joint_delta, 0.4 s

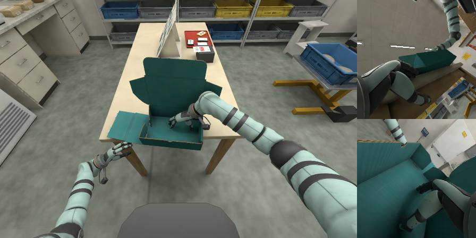R joints 52 28 -44 84 92 -75 -15, 501 -12 793, 1 3 -100, 13 99 3, 81, tips 14 -9 102, 18 88 105, 2 90 105. L joints 10 13 18 61 158 -109 -80, 415 231 738, 46 -83 -32, -16 28 -95, 58, tips 13 -4 104, 18 -75 105, 4 -74 105. Torso joints 221. Base. Head 0 45. Camera 148 0 1335, 60 0 -80, 0 -100 0

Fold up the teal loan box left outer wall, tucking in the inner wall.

R498495494487494500497490t502505501i500502500m500494502 L503531495643426544637455t501478496i499516498m500510499 T499 B500500500
